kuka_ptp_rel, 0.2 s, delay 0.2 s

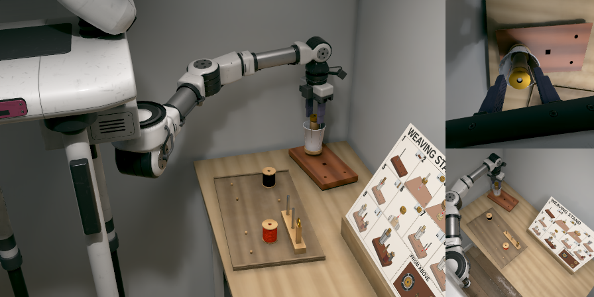R joints -61 97 91 57 84 93 166, 801 353 1001, 0 0 -100, 31 -95 0, 45. Torso joints 681. Base. Camera 208 -1185 1857, 16 85 -51, 98 -21 -4

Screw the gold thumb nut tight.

PTP_REL {A1 0.00, A2 0.02, A3 0.05, A4 -0.01, A5 -0.06, A6 -0.02, A7 -1.98}
GRIP(37.3)
